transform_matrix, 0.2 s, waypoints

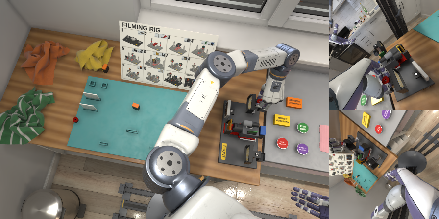R 366 -130 278, -47 88 4, 19 15 -97, 96, tips 15 -12 123, 21 106 124, 4 106 125, -13 107 122, -28 104 102. L 576 184 161, 0 0 -100, 77 63 0, 14, tips 20 -33 124, 26 -63 125, 6 -61 124, -10 -42 57, -22 -41 52. Base. Camera 38 188 1139, 21 23 -95, 74 -68 0
right matrix: 0.862 0.190 -0.470 0.366 0.448 0.147 0.882 -0.130 0.237 -0.971 0.042 0.278; gripper: 0.096; thumb: 0.015 -0.012 0.123; index: 0.021 0.106 0.124; middle: 0.004 0.106 0.125; ring: -0.013 0.107 0.122; little: -0.028 0.104 0.102
left matrix: -0.635 0.773 -0.002 0.576 0.773 0.635 0.000 0.184 0.001 -0.002 -1.000 0.161; gripper: 0.014; thumb: 0.020 -0.033 0.124; index: 0.026 -0.063 0.125; middle: 0.006 -0.061 0.124; ring: -0.010 -0.042 0.057; little: -0.022 -0.041 0.052
base: 0.000 0.000 0.000

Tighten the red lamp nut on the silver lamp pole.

right matrix: 0.857 0.193 -0.477 0.365 0.455 0.149 0.878 -0.129 0.241 -0.970 0.040 0.278
left matrix: -0.600 0.800 -0.002 0.575 0.800 0.600 0.000 0.184 0.001 -0.002 -1.000 0.161; gripper: 0.000; thumb: 0.018 -0.072 0.104; index: 0.021 -0.042 0.117; middle: 0.005 -0.044 0.115; ring: -0.010 -0.044 0.056; little: -0.021 -0.041 0.052
